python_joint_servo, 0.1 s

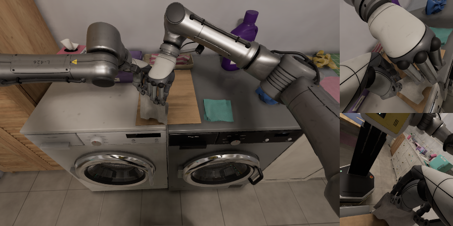R joints 75 27 -52 86 119 -97 -73, 549 26 149, -8 4 -100, -86 50 9, 0, tips 18 46 133, 25 62 135, 6 62 135, -11 57 131. L joints 74 59 -72 127 60 -67 59, 593 99 149, -8 3 -100, -86 51 9, 0, tips 18 -47 132, 24 -62 134, 7 -63 134, -11 -59 131. Torso joints 708. Base. Head 0 49. Camera 135 1 554, 66 0 -76, 0 -100 0
right.servo_j([1.306, 0.480, -0.904, 1.509, 2.076, -1.702, -1.269])
right.gripper.move(0.000)
right.move_thumb(0.018, 0.046, 0.133)
right.move_index(0.025, 0.062, 0.135)
right.move_middle(0.006, 0.062, 0.135)
right.move_ring(-0.011, 0.057, 0.131)
left.servo_j([1.296, 1.025, -1.254, 2.211, 1.048, -1.170, 1.030])
left.gripper.move(0.000)
left.move_thumb(0.018, -0.047, 0.132)
left.move_index(0.024, -0.062, 0.134)
left.move_middle(0.007, -0.063, 0.134)
left.move_ring(-0.011, -0.059, 0.131)
torso.move(0.708)
base.move(0.000, 0.000, 0.000)
head.move(0.000, 0.851)

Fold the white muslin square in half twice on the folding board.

right.servo_j([1.312, 0.447, -0.902, 1.469, 2.108, -1.779, -1.349])
right.move_thumb(0.019, 0.060, 0.127)
right.move_index(0.023, 0.050, 0.131)
right.move_middle(0.006, 0.058, 0.133)
left.servo_j([1.299, 1.025, -1.257, 2.262, 1.032, -1.263, 1.175])
left.move_thumb(0.018, -0.059, 0.127)
left.move_index(0.023, -0.053, 0.131)
left.move_middle(0.007, -0.059, 0.133)
